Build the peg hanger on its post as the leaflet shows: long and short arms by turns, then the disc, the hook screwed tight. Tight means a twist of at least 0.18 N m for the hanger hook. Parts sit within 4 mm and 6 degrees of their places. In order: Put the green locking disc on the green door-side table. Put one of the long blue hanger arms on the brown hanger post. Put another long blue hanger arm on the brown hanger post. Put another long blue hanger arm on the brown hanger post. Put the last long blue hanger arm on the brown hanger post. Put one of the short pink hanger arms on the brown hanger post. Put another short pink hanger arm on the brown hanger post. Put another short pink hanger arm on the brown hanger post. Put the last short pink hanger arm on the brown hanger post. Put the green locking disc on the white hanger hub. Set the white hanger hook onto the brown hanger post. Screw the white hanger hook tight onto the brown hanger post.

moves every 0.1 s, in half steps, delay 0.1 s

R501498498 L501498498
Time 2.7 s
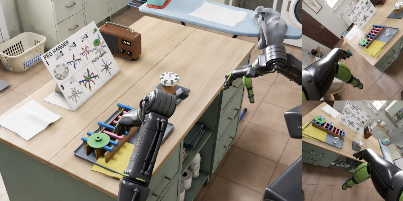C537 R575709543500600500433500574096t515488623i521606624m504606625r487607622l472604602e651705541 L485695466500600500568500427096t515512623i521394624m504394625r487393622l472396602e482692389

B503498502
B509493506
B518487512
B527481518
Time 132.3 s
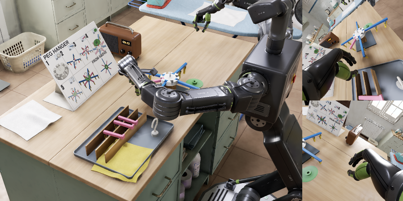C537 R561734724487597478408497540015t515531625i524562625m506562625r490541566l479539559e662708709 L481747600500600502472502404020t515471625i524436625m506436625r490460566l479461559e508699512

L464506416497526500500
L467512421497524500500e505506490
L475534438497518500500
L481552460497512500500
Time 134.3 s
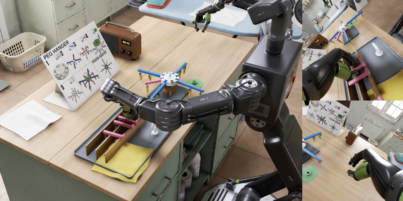C537 R561735724487597478408497540015t515531625i524562625m506562625r490541566l479539559e662708709 L471763579501600500452500412020t515471625i524436625m506436625r490460566l479461559e509707508

L503502500
L503506500
L504508502503502500500
L503508500
L503510500
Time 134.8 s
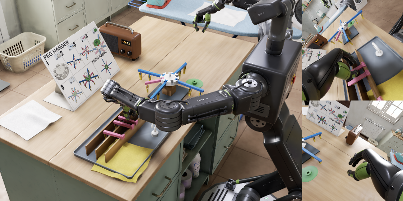C537 R561734724487597478408497540015t515531625i524562625m506562625r490541566l479539559e662708709 L472765579501600500452501412020t515471625i524436625m506436625r490460566l479461559e509708508

L500510500
L501510499
L501508499
L501508499
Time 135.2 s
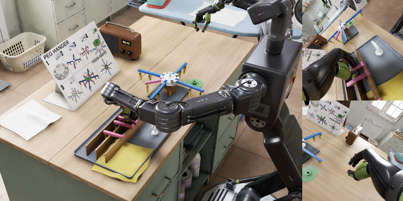C537 R561734724487597478408497540015t515531625i524562625m506562625r490541566l479539559e662708709 L472767580501600501452501413020t515471625i524436625m506436625r490460566l479461559e509709508

L501508499e498496504
L501510499
L501508499
L503508497
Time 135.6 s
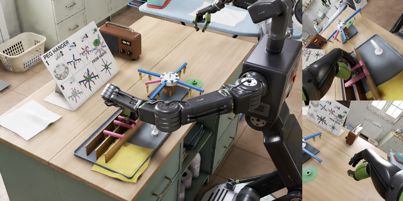C537 R561734724487597478408497540015t515531625i524562625m506562625r490541566l479539559e662707709 L472769580501600501452501413020t515471625i524436625m506436625r490460566l479461559e509708509

L501502499
hold
hold
Lt500494500i500505500m500505500
hold
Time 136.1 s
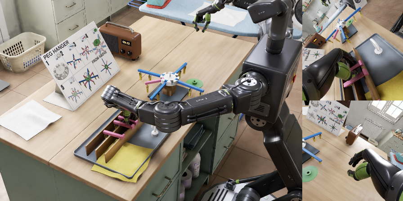C537 R561734724487597478408497540015t515531625i524562625m506562625r490541566l479539559e662707709 L472771580501600501452501413020t515471625i524436625m506436625r490460566l479461559e509709509

Li500505500m500505500
Lt500495500i500505500m500505500
Lt500499500i500501500m500506500
Lt500493498i499503499m500503499
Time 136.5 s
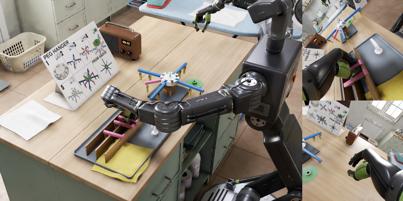C537 R561734724487597478408497540015t515531625i524562625m506562625r490541566l479539559e662707709 L472771580501600501452501413010t515466625i524441626m506441626r490460566l479461559e509709509

Lt502482493i498507497m499506496r500499498l500499498
Lt503472488i497512495m499510493r500500497l500500497
Lt503472487i498514494m499513492
Lt503473488i498515494m499514493r500500497l501500497
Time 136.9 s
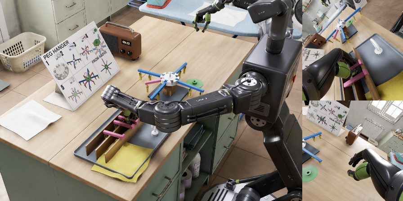C537 R561734724487597478408497540015t515531625i524562625m506562625r490541566l479539559e662707709 L472771580501600501451501413007t515464624i524442626m506442626r490460565l479461558e509709509

L501492499r500500497
L503482500r500500497l501499498
L503468500r500500497l500500498
L503454497
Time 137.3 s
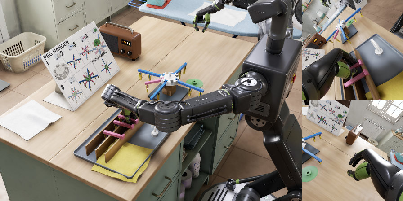C537 R561735724487597478408497540015t515531625i524562625m506562625r490541566l479539559e662707709 L472769580501600501451501413006t515463624i525442625m506442625r491460561l479460555e509709509

L503436497r500499497l500500498
L504424499
L504420499500498500500e503468497
L507424502499494501500r499499499l500499499
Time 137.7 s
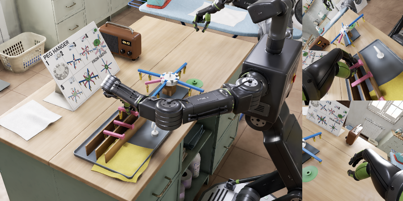C537 R561734724487597478408497540015t515531625i524562625m506562625r490541566l479539559e662707709 L472756580500600501451501413006t515463624i525442625m506442625r491459558l479460552e509705507

L515440513499482501500
L525462526500472503500
L527480532500466506500r500499499l500499499
L529492531500462506500
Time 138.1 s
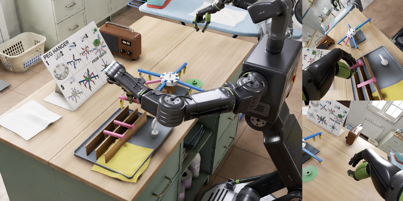C537 R561735724487597478408497540015t515531625i524562625m506562625r490541566l479539559e662707709 L474745582499600500460500408006t515463624i525442625m506442625r490459557l479459552e511699505

L529498531498462504500
L527498529498462504500e507482490
L529498531498464504500
L530498532498464504500
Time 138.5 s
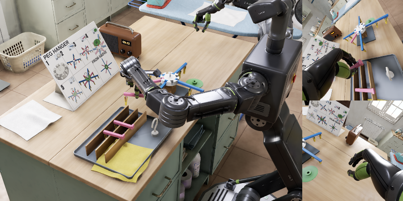C537 R561734724487597478408497540015t515531625i524562625m506562625r490541566l479539559e662707709 L481743590495600498490497401006t515463624i525442625m506442625r490458556l478459551e513697501

L529498531498462504500
L528498526498462504500
L529496528497462503500
L529494531497462503500e492468532
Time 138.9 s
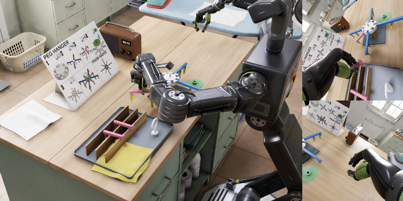C537 R561735724487597478408497540015t515531625i524562625m506562625r490541566l479539559e662707709 L487743597493600494518496402006t515463624i525442625m506442625r490458556l478459551e513693503

L529496533496462504500
L530498532496462504500
L530496532497462503500
L530494529497462503500
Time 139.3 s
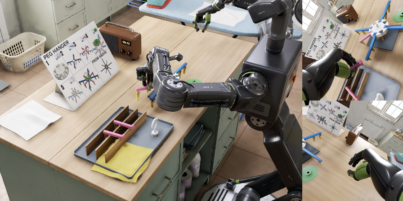C537 R561735724487597478408497540015t515531625i524562625m506562625r490541566l479539559e662707709 L493743604493599489545493411006t515463624i524442625m506442625r490458556l478459551e511686511

L530496529496464501500
L529498531496464501500e497470572
L527500532496462501500
L526500530496462501500i496515493r500499500
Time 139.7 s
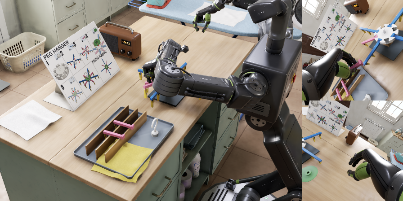C537 R561735724487597478408497540015t515531625i524562625m506562625r490541566l479539559e662708709 L499742611495599485568492427006t515463624i524442625m506442625r490458556l478459551e509680524

L527500529496462501500
L526502528494464500500
L525500529494464500500
L523500530494464500500
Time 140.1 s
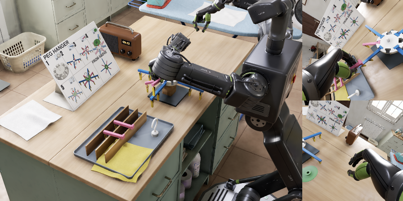C537 R561735724487597478408497540015t515531625i524562625m506562625r490541566l479539559e662708709 L505743618499598480585490449006t515464624i523442625m506443625r490457556l478459551e509676541

L526500530496464498500e518488577
L529498531496462498500
L526498530496462498500
L525500529496464498500
